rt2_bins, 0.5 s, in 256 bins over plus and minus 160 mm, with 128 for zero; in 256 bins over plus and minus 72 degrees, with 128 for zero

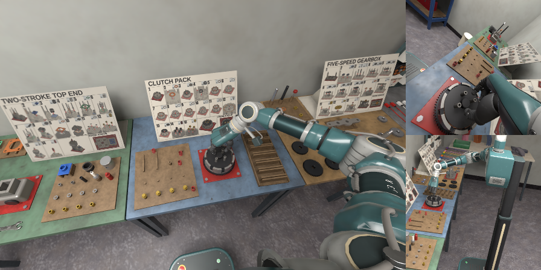R 484 -161 908, 2 -2 -100, -4 100 -2, 22, tips 15 21 125, 15 72 125, 6 44 69, -10 41 61, -22 40 55. Base. Head -11 53. Camera 126 -19 1526, 59 -11 -80, -19 -98 0

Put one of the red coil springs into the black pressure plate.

0 131 147 134 129 128 116 214 128 132 128 128 126 129 128 128 130 128 128 132 129 127 131 128 128 128 128 128
